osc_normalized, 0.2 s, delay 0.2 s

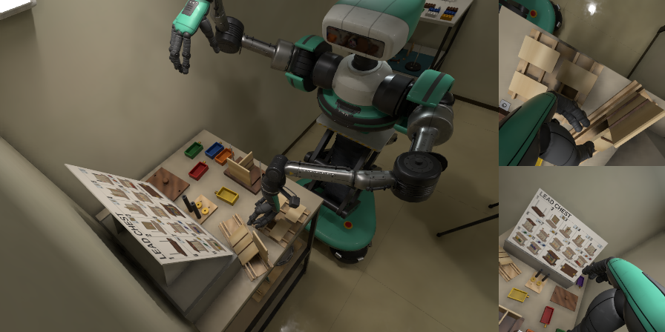R 472 -281 1299, 0 0 -100, 100 0 0, 96, tips 15 -12 123, 21 106 124, 4 106 125, -13 107 122, -28 104 102. L 602 -20 881, 77 -27 -57, 54 -20 82, 21, tips 15 -29 124, 23 -64 126, 6 -65 125, -10 -40 66, -21 -39 59. Base. Camera 862 297 1672, -41 -48 -78, -67 74 -9

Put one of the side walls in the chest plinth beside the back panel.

[0.000, 0.000, 0.000, 0.000, 0.000, 0.000, -1.00, 0.000, 0.000, 0.000, 0.000, 0.000, 0.000, 0.000, 0.000, 0.000, 0.000, 0.000, 0.000, 0.000, 0.000, 0.000, 0.040, -0.015, -0.017, 0.000, 0.000, 0.000, 0.56, 0.000, 0.000, 0.000, 0.000, 0.000, 0.000, 0.000, 0.000, 0.000, 0.000, 0.000, 0.000, 0.000, 0.000, 0.000, 0.000, 0.000, 0.000]
